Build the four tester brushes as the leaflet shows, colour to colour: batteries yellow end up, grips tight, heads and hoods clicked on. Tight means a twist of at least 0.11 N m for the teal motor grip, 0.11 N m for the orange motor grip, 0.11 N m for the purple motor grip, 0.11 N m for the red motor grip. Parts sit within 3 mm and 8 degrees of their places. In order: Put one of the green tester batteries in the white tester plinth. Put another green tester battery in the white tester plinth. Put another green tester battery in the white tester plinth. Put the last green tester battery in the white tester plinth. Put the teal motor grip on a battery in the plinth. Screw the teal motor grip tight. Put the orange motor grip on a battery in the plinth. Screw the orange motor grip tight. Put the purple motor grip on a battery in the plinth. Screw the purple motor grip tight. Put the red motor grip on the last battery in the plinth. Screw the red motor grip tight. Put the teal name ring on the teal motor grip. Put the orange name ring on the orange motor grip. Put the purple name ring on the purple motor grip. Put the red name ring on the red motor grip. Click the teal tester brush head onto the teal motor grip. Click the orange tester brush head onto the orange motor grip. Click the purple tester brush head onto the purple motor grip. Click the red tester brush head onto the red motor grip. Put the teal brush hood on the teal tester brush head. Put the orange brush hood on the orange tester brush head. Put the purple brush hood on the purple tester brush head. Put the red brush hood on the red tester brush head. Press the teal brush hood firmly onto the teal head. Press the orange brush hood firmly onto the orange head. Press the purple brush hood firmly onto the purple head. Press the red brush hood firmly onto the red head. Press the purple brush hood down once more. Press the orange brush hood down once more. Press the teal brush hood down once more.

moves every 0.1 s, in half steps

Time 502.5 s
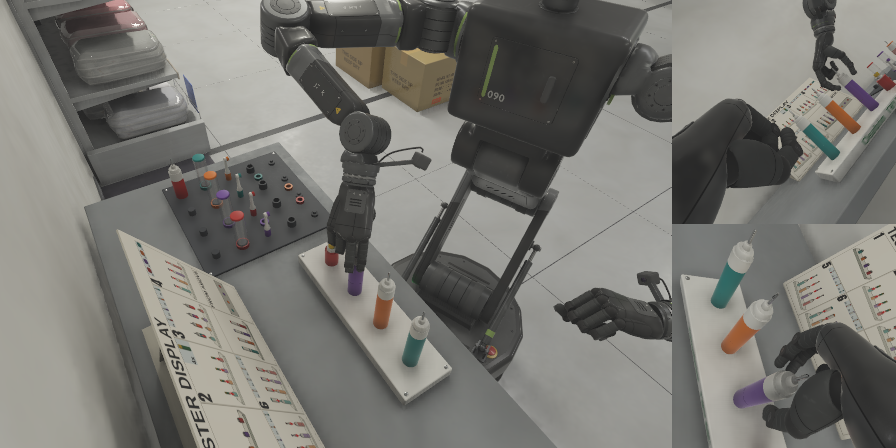C546 R512653375499600501488501401042t515518624i524575625m506576626r490540566l479539560e475582464 L596657340421561489562577484000t535435602i521458564m506460564r490462559l478463555e707603365

R498498501499430498500
R497496500499436498500
R497500500499436498500
R499498498499436498500e497540497
R500498500499436498500e498568494
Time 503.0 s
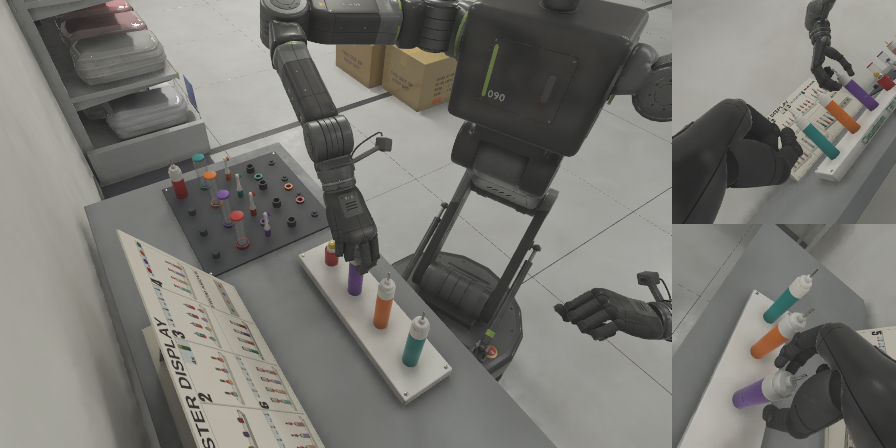C546 R513652374500600500546500411042t515518624i524575625m506576626r490540566l479539560e475583466 L596657340421561489562577484000t535435602i521458564m506460564r490462559l478463555e707603365

R500500503500426500500e503586485
R498498501500412500500e512574461
R500500503499412498500
R501498502499428498500
R501498502500452500500
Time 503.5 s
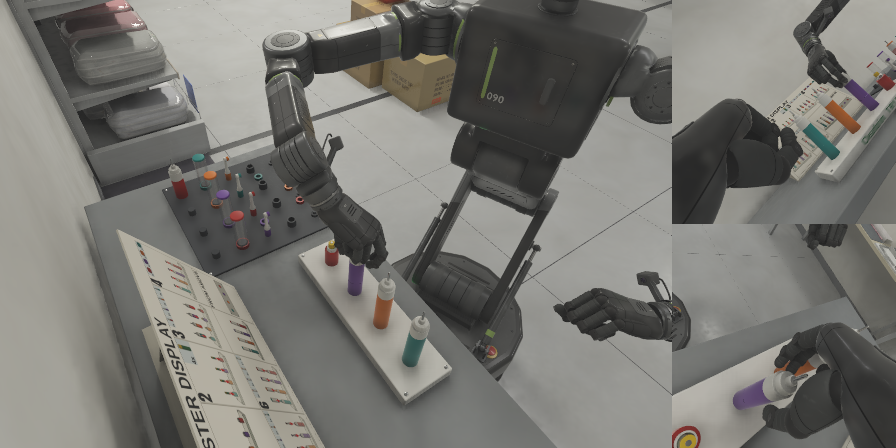C546 R514652374501600500592499462042t515518624i524575625m506576626r490540566l479539560e478599457 L596657340422561489562577485000t535435602i521458564m506460564r490462559l478463555e707603365

R500498503500478500500
R498498501
hold
Rt500505500i500495500m500494500
hold
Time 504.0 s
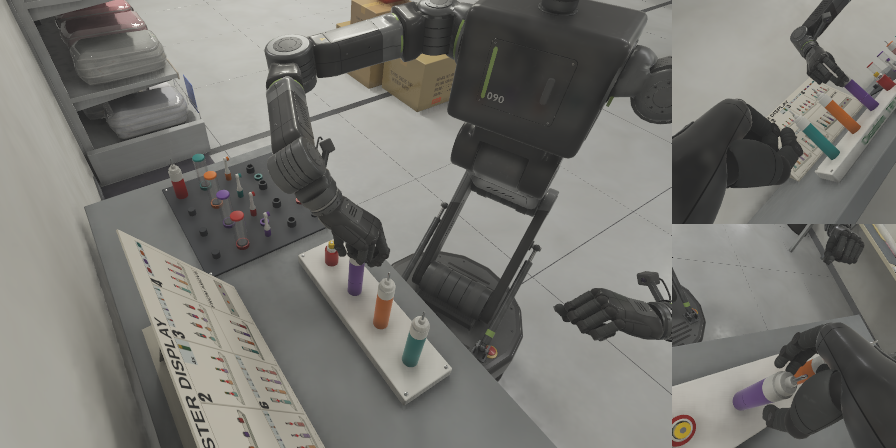C546 R514652374501600500596499471040t515519624i524574625m506574626r490540566l479539560e479599454 L596657340422561489562577484000t535435602i521458564m506460564r490462559l478463555e707603365

Rt500505500i500495500m500494500
Rt500505500i500495500m500494500
Rt500504500i500495500m500494500
Rt500505500i500495500m500494500
Rt501500500i500495500m500499499
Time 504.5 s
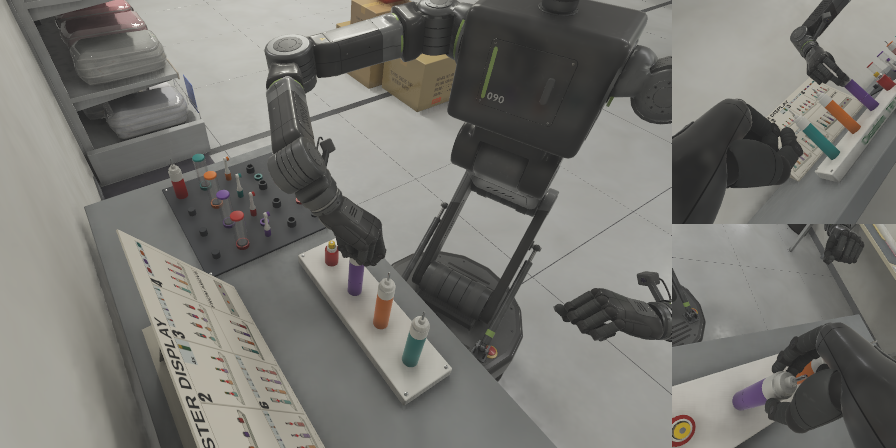C546 R514652374501600500596499471025t515525625i524565626m506565626r490540566l479539560e479599454 L596657340421561489562577485000t535435602i521458564m506460564r490462559l478463555e707603365

Rt501504499i499498499m500497498
Rt501511497i499496498m500494497r500500498l500500498
Rt501517495i499494498m500492497r500500497
R498498504500508500500t501513497i499495499m500494498r500500497l501500497
R500498503500524500500r500500497
R500498503500546500500i499494498m500493498r500500497l501501497e486488537
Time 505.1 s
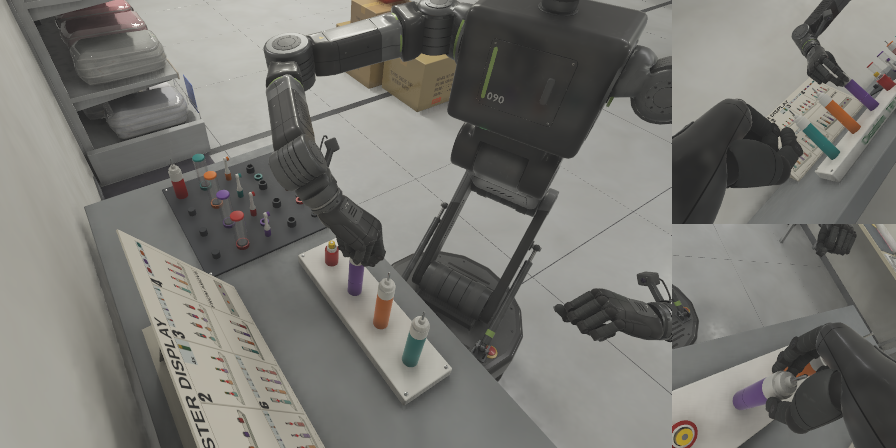C546 R514653374501600500592499460023t515527624i524565625m506565625r490540562l479539556e478599456 L596657340422561489562577485000t535435602i521458564m506460564r490462559l478463555e707603365

R500498503500568500500r500500497e484480550
R500498503498578501500
R498498501498580501500t502515496m500493497r500501497l500500498
R498498501500578500500t502517495i499492498m500491497l500500498
R498498501500576500500l500500498
